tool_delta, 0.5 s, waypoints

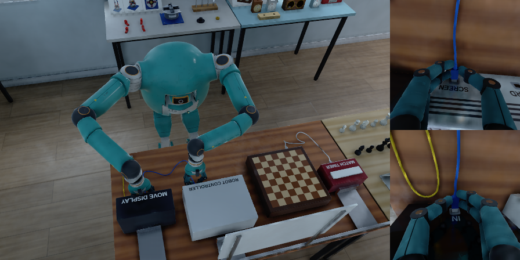R -186 1133 519, 13 99 -3, 95 -11 31, 7, tips 0 -12 145, 12 10 146, -12 13 147. L 27 1135 592, 0 98 -18, 97 4 24, 7, tips 0 14 145, 12 -8 146, -12 -13 146. Base. Camera 1178, 2 78 62, 100 -2 0

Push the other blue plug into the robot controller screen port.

R482498499500500500493t500517492i500486494m500485494 L483500503500500500493t500483492i500513494m500513495 B500500500
